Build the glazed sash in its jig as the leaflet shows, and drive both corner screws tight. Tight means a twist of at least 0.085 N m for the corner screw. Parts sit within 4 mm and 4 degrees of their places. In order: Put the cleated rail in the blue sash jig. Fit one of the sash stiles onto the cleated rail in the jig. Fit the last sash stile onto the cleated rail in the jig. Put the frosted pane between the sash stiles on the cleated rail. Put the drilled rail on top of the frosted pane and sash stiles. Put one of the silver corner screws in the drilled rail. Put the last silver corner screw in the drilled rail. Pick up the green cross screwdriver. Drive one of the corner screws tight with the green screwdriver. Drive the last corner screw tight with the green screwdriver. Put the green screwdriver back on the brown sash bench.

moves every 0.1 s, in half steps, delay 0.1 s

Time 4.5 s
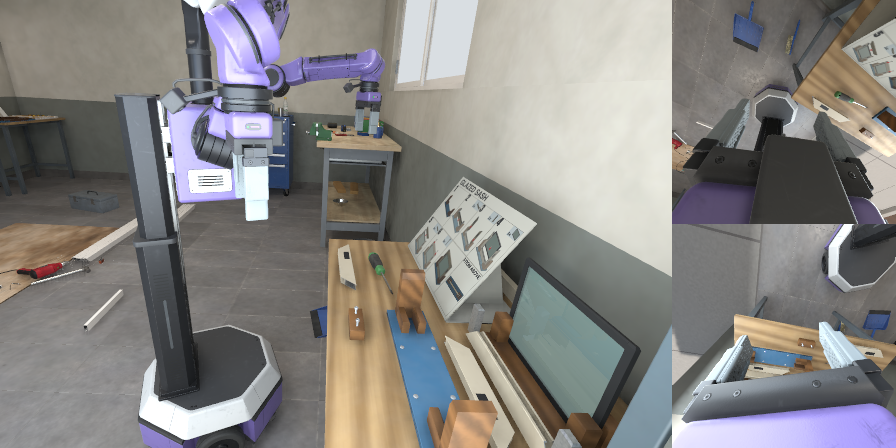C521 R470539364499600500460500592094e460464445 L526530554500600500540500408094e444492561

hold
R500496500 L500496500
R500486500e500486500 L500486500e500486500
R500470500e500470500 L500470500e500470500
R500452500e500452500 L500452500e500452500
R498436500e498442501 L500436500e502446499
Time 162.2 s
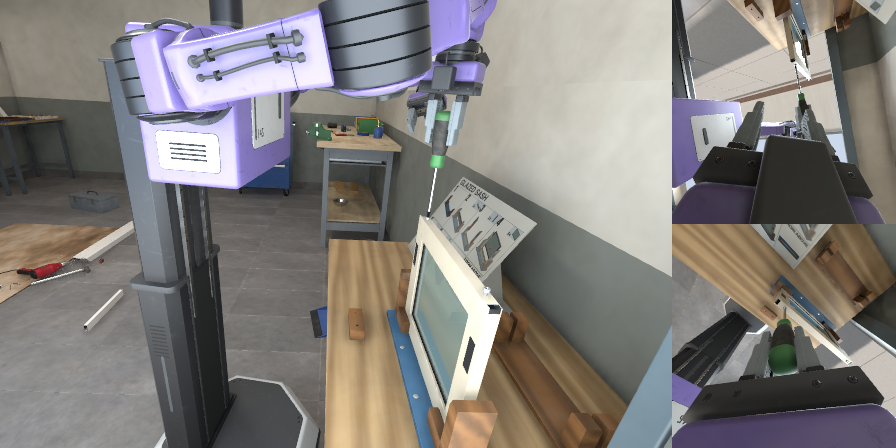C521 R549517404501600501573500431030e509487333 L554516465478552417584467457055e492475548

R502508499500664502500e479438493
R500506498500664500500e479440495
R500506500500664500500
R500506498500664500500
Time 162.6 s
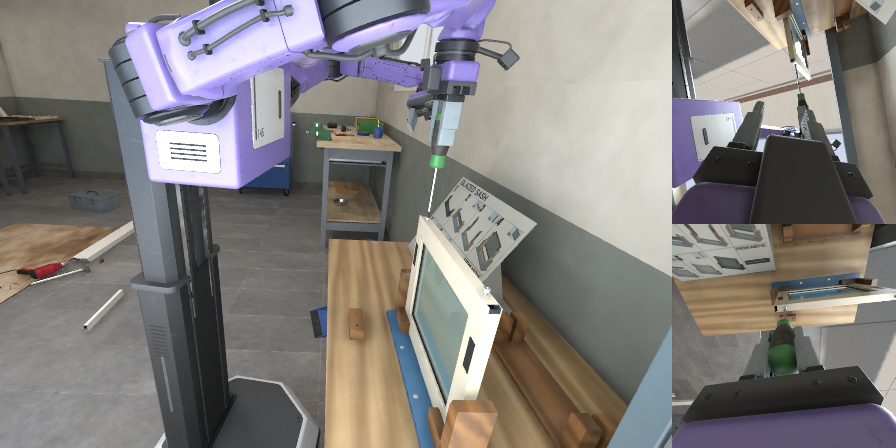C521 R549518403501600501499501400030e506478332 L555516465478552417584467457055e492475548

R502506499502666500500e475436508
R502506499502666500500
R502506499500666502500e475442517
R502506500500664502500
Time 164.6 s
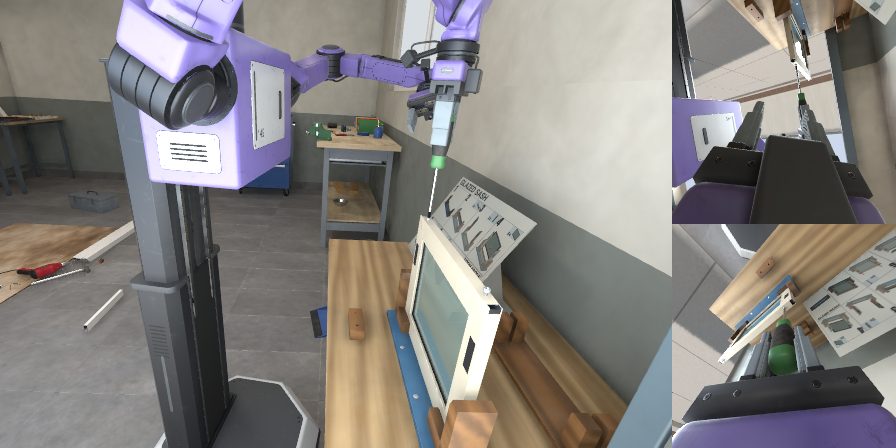C521 R549518404498600500547501588030e486439355 L555516466478552417584467457055e492475548

R500484500500386500500e524528452
R498492501500360500500e534540444
R500496502500346500500e539548440
R502498500500340500500
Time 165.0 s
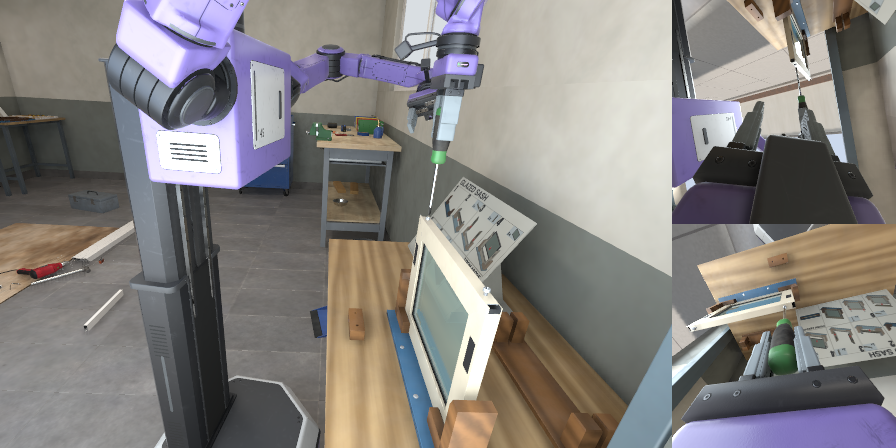C521 R549515404499600499493501600030e488442350 L555515466478552417584467457055e492475548

R502500499500338500500
R500500500500336500500e535558451
R498500500500336500500
R498500500500336500500
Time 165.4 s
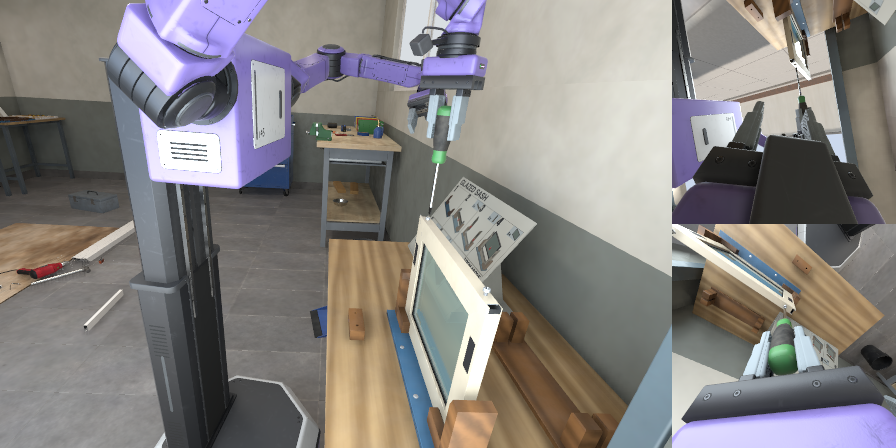C521 R548515404500600498422501562030e494450342 L555516465478552417584467457055e492475548

R499500498500336500500e532566462
R500500498500336500500
R500500498500336500500
R500498498500338500500e530568477
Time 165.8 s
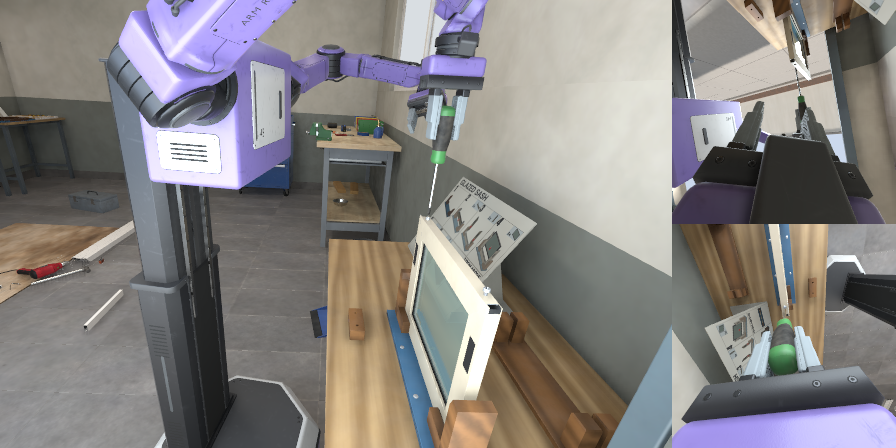C521 R548515404501600499401501483030e498459336 L555516465478552417584467457055e492475548

R500500500500338500500
R498500500500336500500
R500502498500336500500e526568488
R499500498500336500500
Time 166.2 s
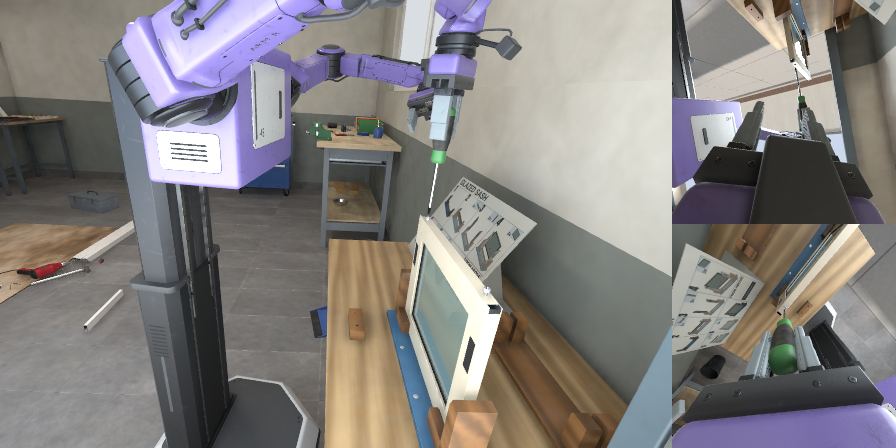C521 R548515403501600500446500416030e503468333 L555516465478552417584467457055e492475548

R500500500500336500500e525570498
R498500500500336500500
R498500501500336500500
R498500500500336500500e520564509
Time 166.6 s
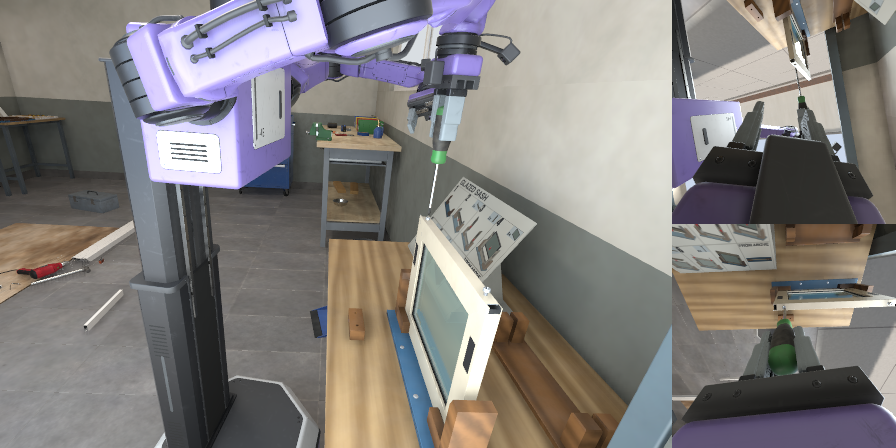C521 R549515403501600501527500404030e506478333 L555516465478552417584467457055e492475548

R500500500500344500500
R502500499500384500500
R502500499500430500500
hold
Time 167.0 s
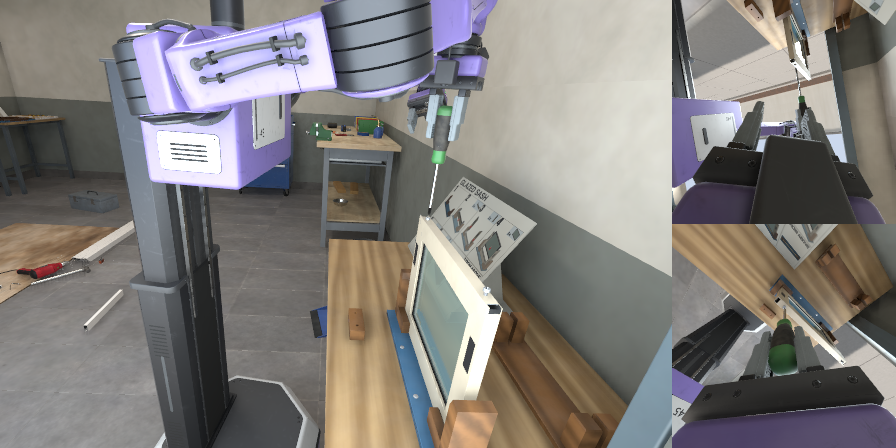C521 R549515403500600501585500447030e509487334 L555516465478552417584467457055e492475548

hold
hold
hold
R499504504500484500500
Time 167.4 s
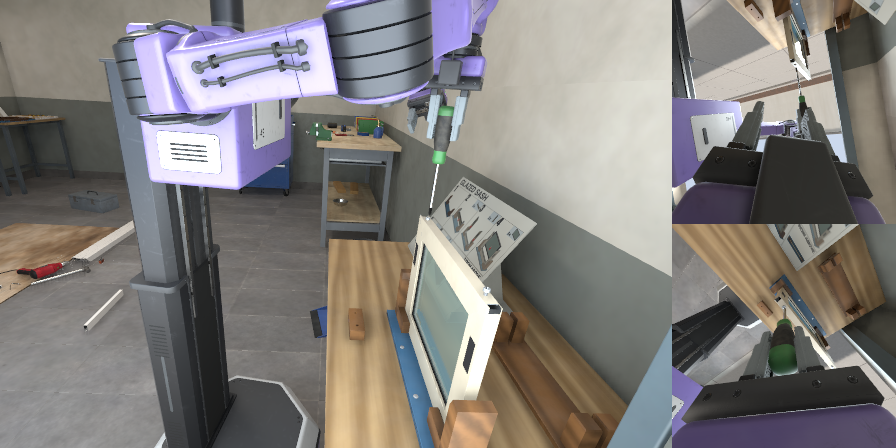C521 R549515403500600501589500454030e510488334 L555516465478552417584467457055e492475548

R499510506500472500500
R499516506500470500500
R499518504500488500500
R500516502500536500500e499506496
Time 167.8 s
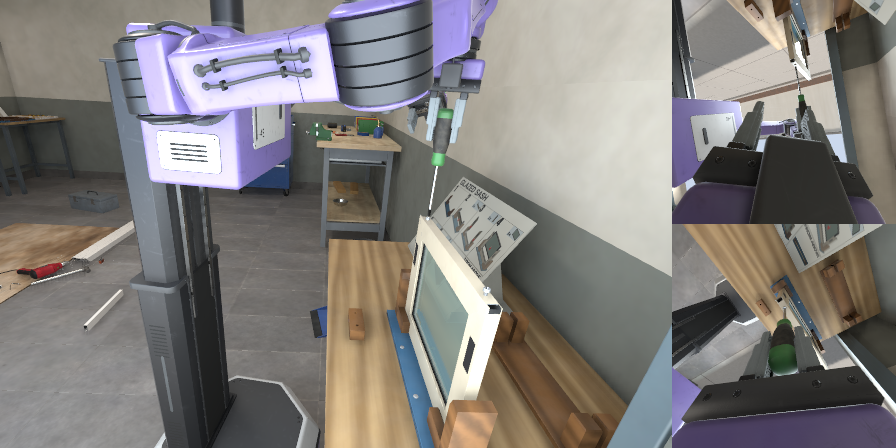C521 R549517404500600501594501465030e510490335 L555516465478552417584467457055e492475548

R500510498500588500500e492478490
R500508498500630500500e487464485
R501506496500652500500e481446483
R503506497500660500500
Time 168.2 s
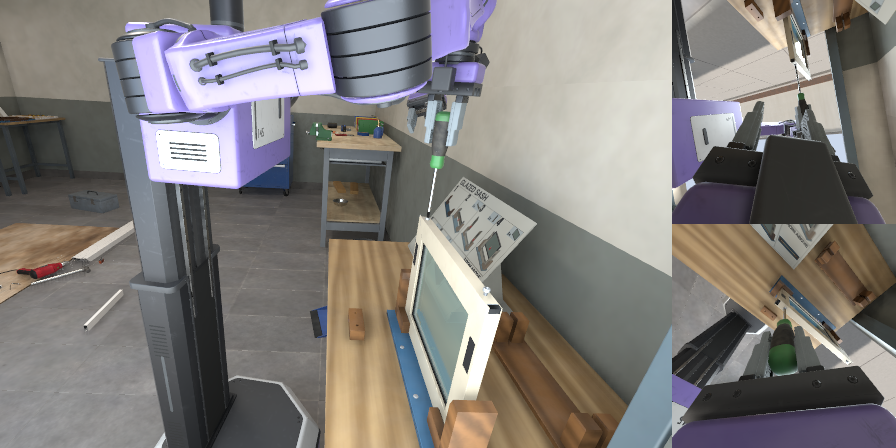C521 R549518404501600501573500431030e509488334 L555516465478552417584467457055e492475548

R503506497500664500500e480442489
R503506497500664500500
R500506498502666500500
R500506498502666500500e477438501
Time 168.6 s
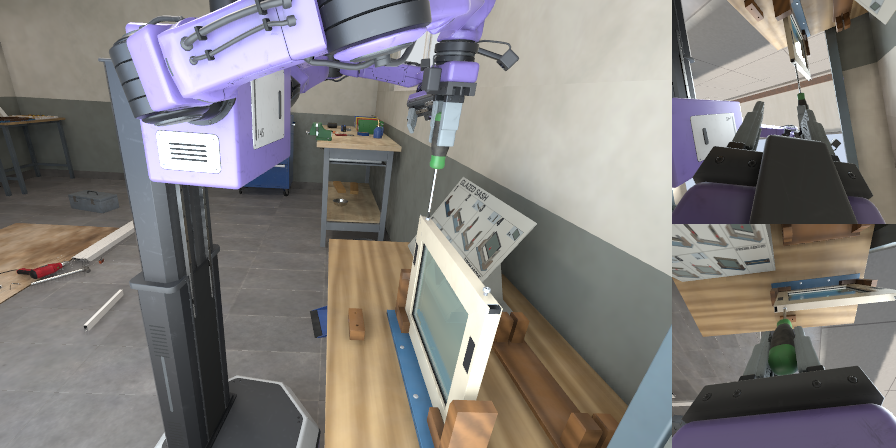C521 R549518403502600500499500400030e507479332 L555516466478552417584467457055e492475548

R500506498502666500500
R500506498500664502500e477440511
R502506499500664502500
R502506499500664502500e477440519
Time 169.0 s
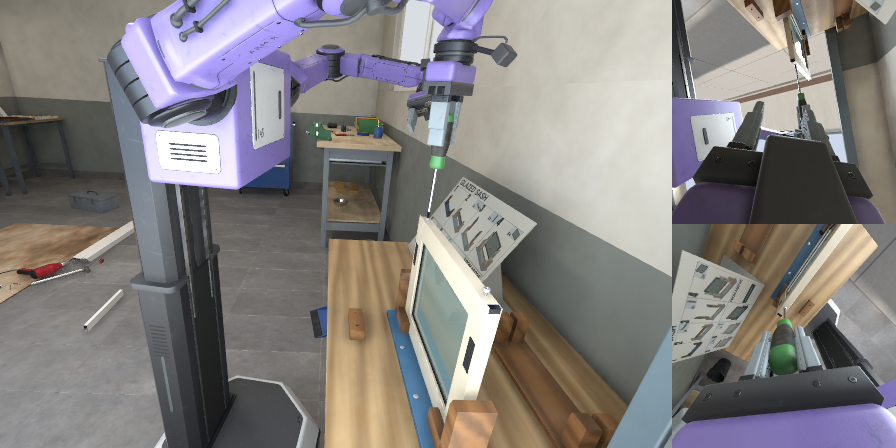C521 R548518403502600500426501433030e503470333 L555516465478552417584467457055e492475548

R500506500500666500500
R500506498500666500500e473440524
R500506498500666500500
R502506499500664500500
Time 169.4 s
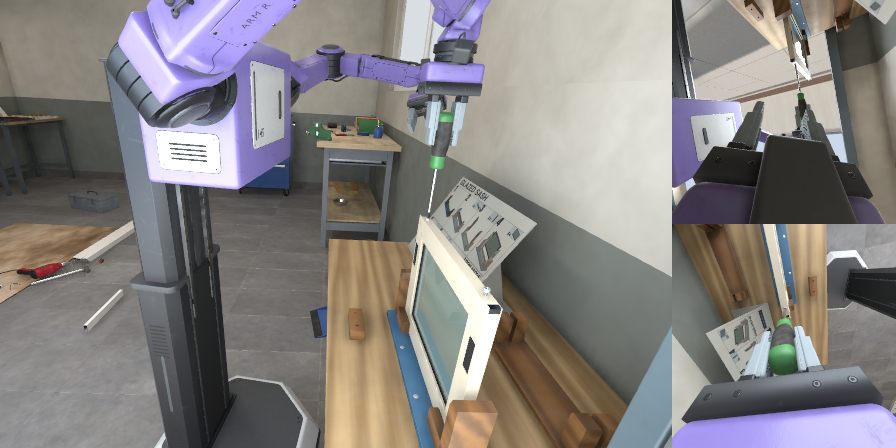C521 R548518404501600498401501510030e499460336 L555516465478552417584467457055e492475548

R502506499500664500500e470442538
R502506499500664500500
R502506499500666500500
R502506499502666500500e467448550
